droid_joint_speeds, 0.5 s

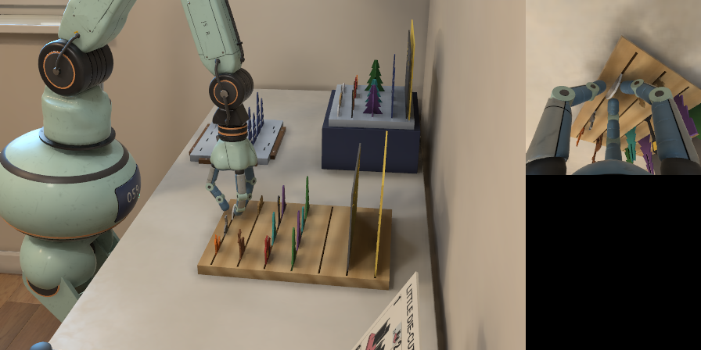R joints 13 24 131 -8 17 -5, 334 -101 41, 0 -7 -100, 100 -1 0, 24, tips 0 -20 146, 17 10 146, -17 10 146. Torso joints 282. Base. Camera 629 -1349 712, -17 89 -43, 98 17 -3

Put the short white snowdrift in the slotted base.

[0.00, 0.00, 0.00, 0.00, 0.00, 0.00, 0.90, 0.000, 0.010, 0.000, -0.009, -0.007, 0.000, 0.007, -0.005, 0.000, 0.000, 0.000, 0.000, 0.000]
